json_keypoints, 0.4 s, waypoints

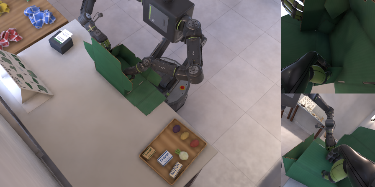R 425 -137 938, 0 35 -94, 1 94 35, 34, tips 15 22 124, 21 71 125, 4 71 125, -12 72 121, -28 74 110. L 467 101 842, 44 17 -88, -40 92 -2, 0, tips 15 -40 123, 20 -52 126, 3 -50 124, -12 -49 121, -28 -48 109. Base. Camera 1148 892 2506, -36 -35 -87, -72 70 1
{"right": {"points": [424.3, -178.8, 1050.9, 424.2, -162.2, 929.1, 424.9, -111.8, 947.8], "thumb": [15.3, 22.3, 124.5], "index": [20.9, 71.3, 125.2], "middle": [4.2, 70.7, 124.8], "ring": [-12.4, 72.2, 121.4], "little": [-27.9, 74.1, 109.5]}, "left": {"points": [413.4, 80.4, 947.5, 462.6, 109.9, 841.6, 470.5, 91.6, 842.1], "thumb": [14.7, -40.3, 123.5], "index": [20.5, -51.9, 125.8], "middle": [2.6, -50.4, 124.4], "ring": [-12.0, -49.4, 120.8], "little": [-28.1, -47.6, 108.8]}, "base": [0.0, 0.0, 0.000]}

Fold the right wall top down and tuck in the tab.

{"right": {"points": [424.2, -164.6, 1030.9, 423.9, -167.8, 904.1, 425.0, -89.2, 928.8], "thumb": [15.3, 10.6, 124.5], "index": [20.9, 86.6, 125.1], "middle": [4.3, 91.7, 124.4], "ring": [-12.5, 83.3, 121.6], "little": [-27.0, 84.2, 109.6]}, "left": {"points": [413.3, 81.6, 938.3, 460.8, 111.6, 831.8, 468.8, 93.3, 832.0], "thumb": [21.5, -81.8, 96.7], "index": [18.7, -25.3, 111.6], "middle": [4.9, -39.3, 119.0], "ring": [-11.8, -45.9, 118.8], "little": [-26.5, -46.6, 108.3]}, "base": [-0.1, 0.0, 0.000]}
